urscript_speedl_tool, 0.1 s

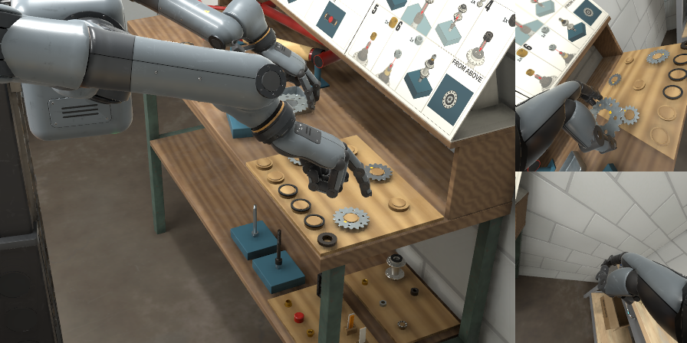R 98 731 1027, 9 100 -1, 99 -9 -12, 0, tips 35 77 95, 30 110 121, 6 40 65, -13 38 60. L 71 946 1702, 0 100 1, -99 0 15, 81, tips 17 -4 123, 29 -102 124, 6 -102 125, -13 -42 59. Base. Camera 1094, 0 56 83, 100 0 0

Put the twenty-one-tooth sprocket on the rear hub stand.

speedl(in_tool([0.000, 0.000, 0.000, 0.00, 0.00, 0.00]), a=5) # right
rq_move(255) # right
set_thumb([0.000, 0.000, 0.000]) # right
set_index([0.000, 0.000, 0.000]) # right
set_middle([0.000, 0.000, 0.000]) # right
set_ring([0.000, 0.000, 0.000]) # right
speedl(in_tool([-0.055, 0.054, -0.029, 0.00, -0.01, 0.52]), a=5) # left
rq_move(78) # left
set_thumb([0.000, 0.000, 0.000]) # left
set_index([0.000, 0.000, 0.000]) # left
set_middle([0.000, 0.000, 0.000]) # left
set_ring([0.000, 0.000, 0.000]) # left
set_base([0.000, 0.000, 0.00])
